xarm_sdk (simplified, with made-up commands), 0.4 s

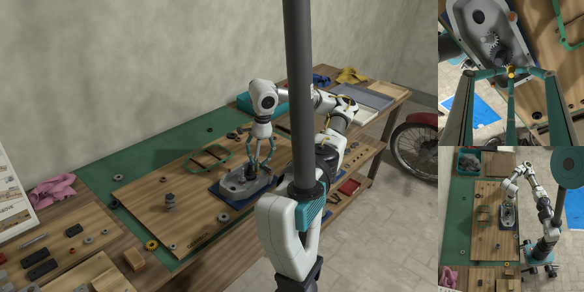R 348 -308 81, 0 -3 -100, 36 -93 3, 24, tips 0 -19 199, 16 9 199, -16 9 200. Base. Camera -138 632 872, 48 -67 -56, -80 -60 3
arm.set_servo_cartesian([347.9, -307.9, 81.1, 178.4, 0.5, 21.2])
arm.set_gripper_position(118)
arm.move_thumb(0.0, -18.8, 199.4)
arm.move_index(16.0, 9.2, 199.4)
arm.move_middle(-15.9, 9.3, 199.7)
base.move(0.0, 0.0, 0.0)

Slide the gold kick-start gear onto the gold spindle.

arm.set_servo_cartesian([347.8, -308.8, 97.4, 178.4, 0.5, 21.2])
arm.set_gripper_position(125)
arm.move_thumb(0.0, -19.5, 199.3)
arm.move_index(17.0, 10.0, 199.4)
arm.move_middle(-16.9, 9.5, 199.6)
base.move(0.0, -0.1, 0.0)
